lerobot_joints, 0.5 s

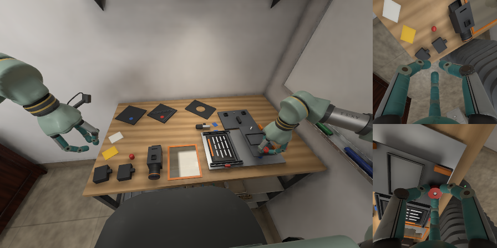R joints 81 72 -90 115 -127 101 23, 404 -387 860, 0 1 -100, -98 19 0, 24, tips 0 -20 146, 17 10 146, -17 10 147. L joints 104 65 -92 120 -108 107 -68, 403 284 998, 0 -18 -98, 0 -98 18, 20, tips 0 18 147, 16 -9 147, -15 -9 147. Torso joints 327. Base. Head -6 46. Camera 105 -8 1362, 69 -7 -72, -10 -100 0
{"right_j1.pos": 81.4, "right_j2.pos": 72.4, "right_j3.pos": -89.6, "right_j4.pos": 115.3, "right_j5.pos": -126.8, "right_j6.pos": 100.7, "right_j7.pos": 23.0, "right_grip.pos": 17, "right_thumb_x.pos": 0.0, "right_thumb_y.pos": -19.6, "right_thumb_z.pos": 146.4, "right_index_x.pos": 17.4, "right_index_y.pos": 10.2, "right_index_z.pos": 145.9, "right_middle_x.pos": -17.0, "right_middle_y.pos": 9.6, "right_middle_z.pos": 146.5, "left_j1.pos": 104.3, "left_j2.pos": 65.1, "left_j3.pos": -92.0, "left_j4.pos": 119.7, "left_j5.pos": -107.7, "left_j6.pos": 106.5, "left_j7.pos": -68.3, "left_grip.pos": 14, "left_thumb_x.pos": 0.0, "left_thumb_y.pos": 18.0, "left_thumb_z.pos": 146.8, "left_index_x.pos": 15.8, "left_index_y.pos": -9.0, "left_index_z.pos": 146.9, "left_middle_x.pos": -15.3, "left_middle_y.pos": -9.1, "left_middle_z.pos": 146.6, "t1.pos": 326.5, "forward.pos": 0.0, "left.pos": 0.0, "turn_left.pos": 0.0, "pan.pos": -5.7, "tilt.pos": 45.8}

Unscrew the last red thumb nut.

{"right_j1.pos": 86.8, "right_j2.pos": 72.1, "right_j3.pos": -96.2, "right_j4.pos": 115.3, "right_j5.pos": -125.1, "right_j6.pos": 98.4, "right_j7.pos": -47.8, "right_grip.pos": 6, "right_thumb_x.pos": 0.0, "right_thumb_y.pos": -10.4, "right_thumb_z.pos": 142.4, "right_index_x.pos": 7.2, "right_index_y.pos": 3.5, "right_index_z.pos": 140.9, "right_middle_x.pos": -4.5, "right_middle_y.pos": 2.9, "right_middle_z.pos": 140.4, "left_j1.pos": 104.3, "left_j2.pos": 65.1, "left_j3.pos": -92.0, "left_j4.pos": 119.7, "left_j5.pos": -107.7, "left_j6.pos": 106.5, "left_j7.pos": -68.3, "left_grip.pos": 14, "left_thumb_x.pos": 0.0, "left_thumb_y.pos": 18.0, "left_thumb_z.pos": 146.8, "left_index_x.pos": 15.4, "left_index_y.pos": -8.6, "left_index_z.pos": 147.1, "left_middle_x.pos": -15.6, "left_middle_y.pos": -8.5, "left_middle_z.pos": 146.7, "t1.pos": 326.5, "forward.pos": 0.0, "left.pos": 0.1, "turn_left.pos": 0.0, "pan.pos": -5.7, "tilt.pos": 45.6}
